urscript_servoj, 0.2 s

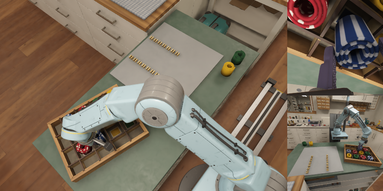R joints -7 49 27 89 -43 57 1, 586 230 100, 0 0 -100, 48 -88 0, 53. Torso joints 528. Base. Camera 259 210 910, 34 -29 -89, -75 -66 -7
servoj([-0.1246, 0.8532, 0.4705, 1.5557, -0.7426, 0.9938, 0.0140])
rq_move(68)
set_torso([0.528])
set_base([0.000, 0.000, 0.0000])

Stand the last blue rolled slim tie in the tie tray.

servoj([-0.1319, 0.8814, 0.4557, 1.5673, -0.7459, 0.9442, 0.0430])
rq_move(89)
